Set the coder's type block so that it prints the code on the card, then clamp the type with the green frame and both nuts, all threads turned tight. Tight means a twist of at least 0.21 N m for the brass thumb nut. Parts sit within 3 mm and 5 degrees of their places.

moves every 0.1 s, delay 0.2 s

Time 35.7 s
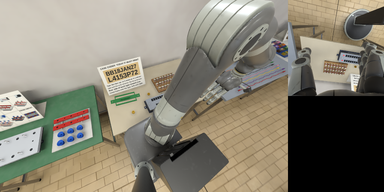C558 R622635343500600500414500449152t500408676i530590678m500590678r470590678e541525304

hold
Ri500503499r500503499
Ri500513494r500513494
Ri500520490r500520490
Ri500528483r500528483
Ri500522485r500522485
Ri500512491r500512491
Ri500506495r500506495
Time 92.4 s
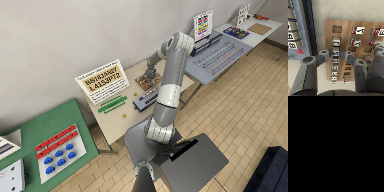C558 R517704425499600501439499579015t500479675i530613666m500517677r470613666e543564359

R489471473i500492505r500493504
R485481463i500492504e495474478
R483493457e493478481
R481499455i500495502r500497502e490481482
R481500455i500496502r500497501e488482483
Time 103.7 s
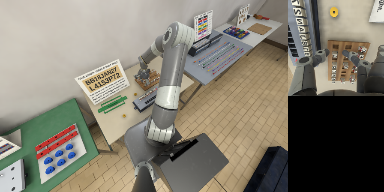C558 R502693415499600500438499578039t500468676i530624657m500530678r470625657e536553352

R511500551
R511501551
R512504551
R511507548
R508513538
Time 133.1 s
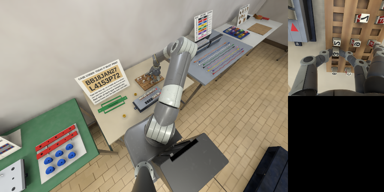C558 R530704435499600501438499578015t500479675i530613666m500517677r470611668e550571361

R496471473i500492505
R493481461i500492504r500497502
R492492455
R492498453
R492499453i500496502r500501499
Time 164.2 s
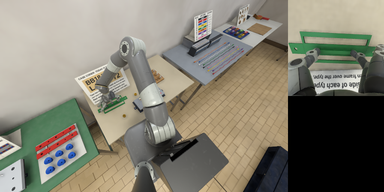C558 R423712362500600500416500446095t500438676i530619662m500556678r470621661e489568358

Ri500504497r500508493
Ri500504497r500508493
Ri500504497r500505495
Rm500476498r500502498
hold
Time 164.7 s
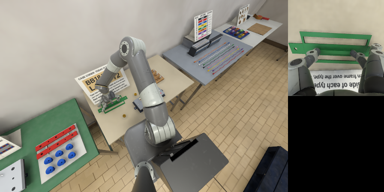C558 R423712362500600500416500446094t500438676i530611668m500555678r470622659e489568358

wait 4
R500499500
R500496500
R500492500
R500487500
R500481500
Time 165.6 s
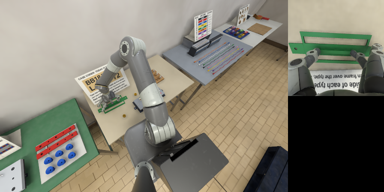C558 R424711362500600500416500446094t500439676i530612667m500556678r470624657e489568358

R500474500
R501466500
R506463501e520479491
R520470503500499500500
R535481506
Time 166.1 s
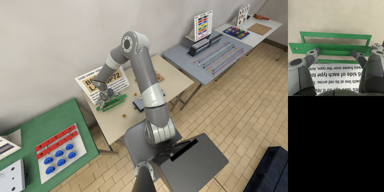C558 R424699362500600500416500446094t500439676i530612667m500556678r470624657e494560354

R543491507499499500500
R544497507
R545499507500499499500
R545500507
R545500507500499500500e531492494
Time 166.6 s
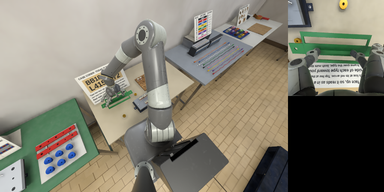C558 R442689365499600500417499445094t500439676i530613667m500556678r470624657e510550350

R545500507500498500500
R545499507
R545499507499499499500
R545499507500499499500
R546500507500499499500
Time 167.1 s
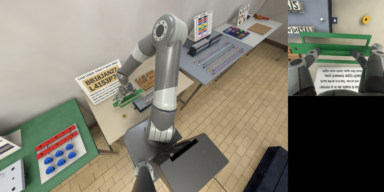C558 R467690369499600500418500442094t500439676i530613667m500556678r470624657e526545345

R545500507500498500500
R545499507
R545499507500499499500e526499488
R544500506500499499500
R539502506
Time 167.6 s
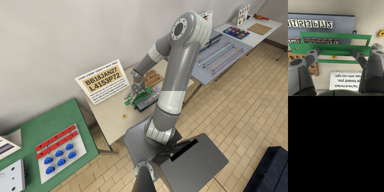C558 R493690374499600500420499440094t500439676i530613667m500556678r470624657e541542339

R533503505
R524506504
R516508503500499499500
R508508502
R502505500
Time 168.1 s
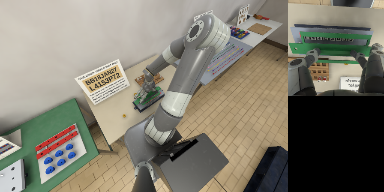C558 R512691377499600500421500439094t500439676i530613667m500556678r470624657e553542334

R500503499
R500502500
hold
hold
R500499499
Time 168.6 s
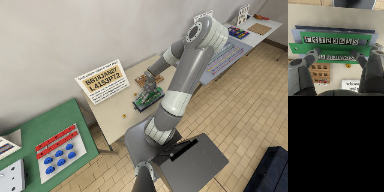C558 R515694378500600500421500438094t500439676i530613667m500556678r470624657e553544337

hold
hold
R500500500500501500500
R501501500
R501503500
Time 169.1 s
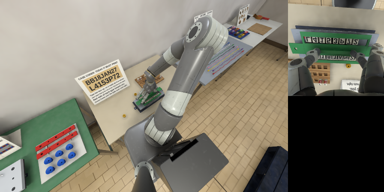C558 R515694377500600500421500438094t500439676i530613667m500556678r470624657e553544336

R500504500
R500504500
R500504500
R500505500
R500505500
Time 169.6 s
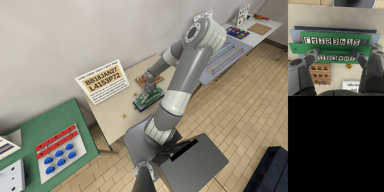C558 R515696377500600500421500439094t500439676i530613667m500556678r470624657e553545338

R500504500
R500504499
R500504499
R500504500
hold
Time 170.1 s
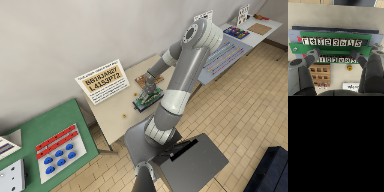C558 R515699378500600500421500439094t500439676i530613667m500556678r470624657e552547340

hold
hold
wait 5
Rt500509500i500502499m500488500
R500499500t500499500i500501500m500499500
Rt500498500m500501500
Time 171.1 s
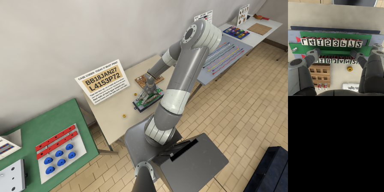C558 R515700378500600500421500439094t500439676i530613667m500556678r470624657e552547341

R499498500t500497500m500502500
R499495500t500497500m500503500
R500491499t500493500i500504497m500509500
R500482499t500488500i500507494m500514500
R500476500t500490500i500510492
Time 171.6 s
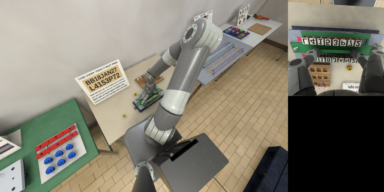C558 R515699378500600500421500439101t500435676i530612667m500559678r470624657e552547340

R500483500t500494500i500509493
Ri500509492
Ri500505496
Ri500504496
R499500499t500507500i500503497m500496500
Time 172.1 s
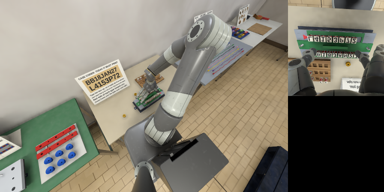C558 R515691377500600500421500439123t500426676i530621660m500572678r470624657e553542334

R491500493500499500500t500513500m500488500
R481500485500497500500t500511500m500488500
R470500478500496500500t500508500m500488500
R464500473500495500500m500488500
R462500471500494500500t500504500m500488500
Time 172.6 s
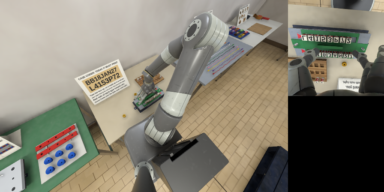C558 R509691373500600500422500437102t500436676i530625657m500561678r470624657e550541334

R462500470500494501500t500506500m500488500e478496503
R462501470500494501500t500509500m500488500e478498504
R462501471499494500500t500510500m500488500
R462500471499494500500t500509500m500488500
R462500471500494501500t500510500m500495500
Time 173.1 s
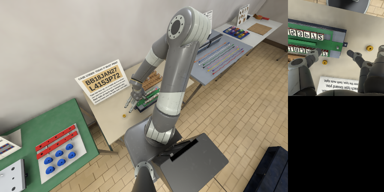C558 R488692356500600500430501429077t500443676i530625657m500544678r470624657e536538335

R462501470500494501500t500511500m500495500
R462501471499494500500t500512500
R462504472499494500500t500507500m500499500
R464510473500494501500t500503499i500498502m500492498r500500501e468511511
R471521477500495501500t500503500i500500501m500499500e464518516
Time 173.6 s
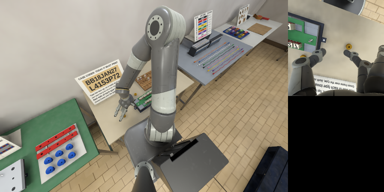C558 R467692340501600500439501421053t500458676i530625657m500534678r470624657e519538337

R480530484499495501500t500504499m500495499e462522518
R490531492499496501500t500510498i500496503m500489497r500496504e468521515
R498525498500497501500t500501500i500500499m500501500r500499500e478517511
R501514500t500501500i500503497m500506501r500501499
R500506500t500499501i500505496
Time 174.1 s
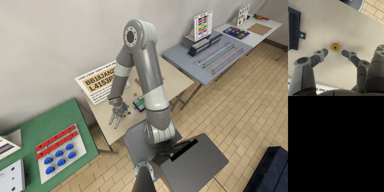C558 R456704330500600500445500416042t500463675i530623659m500528677r470624658e499548344

R500502501m500504501
Ri500504496
Ri500502498
hold
R500500500
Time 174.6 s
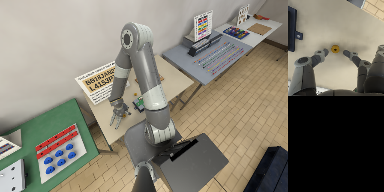C558 R455709331500600500446500416046t500464676i530624658m500533678r470625657e495551346

R501505500
R502511500
R501510500
R501506500
R501503500
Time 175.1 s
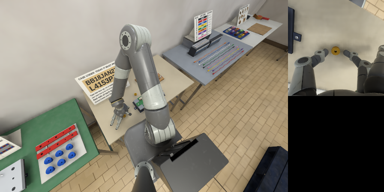C558 R456712331500600500447500416046t500464676i530625657m500533678r470625657e494552347

hold
hold
Rt500508500m500492500
Rt500511500m500488500
Rt500512500
Rt500501500m500499500
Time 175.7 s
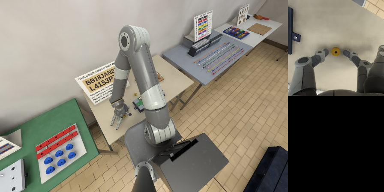C558 R456713331500600500446500416041t500467676i530625657m500530678r470625657e493553348

R500501499t500504499i500497502m500495498r500497502
R500499499t500507498i500493506m500490497r500493506
R500495500t500509498i500493506m500488497r500493506
R500491500i500492506r500492506
R500484500500499500500i500492506r500492506
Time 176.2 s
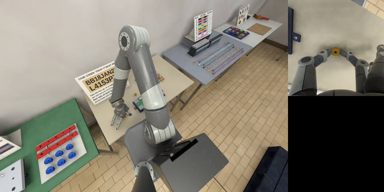C558 R456712331500600500446500416024t500474675i530620660m500521677r470621660e493553348

R500476500500497500500t500507498i500492506m500490497r500492506
R503468502500492500500i500492505r500492505
R507462505500487500500i500492505r500492505
R515466512499483500500i500492505m500489497r500492505
R525478521499480499500i500492505r500492505e546491494
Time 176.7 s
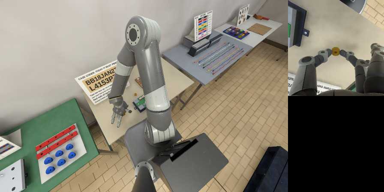C558 R457699332500600501454500411023t500475675i530608669m500521677r470609669e502545342

R532490528499479499500i500492504r500492504e543498500
R534497530500479500500e538501501
R534500530500479500500
R534501529500480500500i500497501r500497501
R530504525500482500500
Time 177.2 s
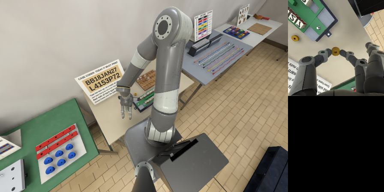C558 R472690345500600500492500400023t500475675i530597675m500521678r470598675e525539338

R524507519501484499500
R515507513501489499500
R506506506
R501504502
R500503500
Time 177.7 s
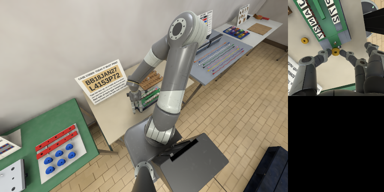C558 R485693356500600499520500402023t500475675i530595676m500521678r470595676e538542340

hold
hold
hold
R501500500500499500500
R503501501
R505501501
